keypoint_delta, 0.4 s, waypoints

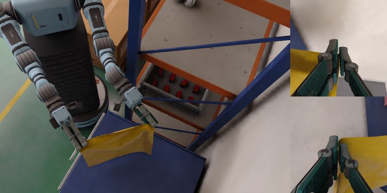R -154 963 231, 58 15 -80, -8 99 12, 2. L 105 951 316, 63 16 -76, 11 -99 -13, 2. Camera 2367, 8 91 41, 100 -8 0

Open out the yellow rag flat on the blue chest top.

R501502500498504501498496500 L502502500500504501501496499
